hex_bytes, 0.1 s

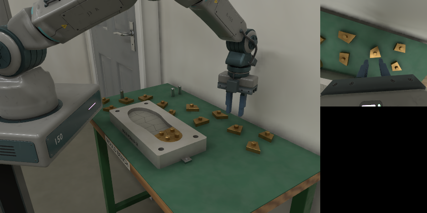R 226 372 793, -1 100 0, 79 1 -62, 30. Base. Camera 1231, -2 40 92, 100 4 0

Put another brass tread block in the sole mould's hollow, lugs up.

80C809862800800800B97800800800
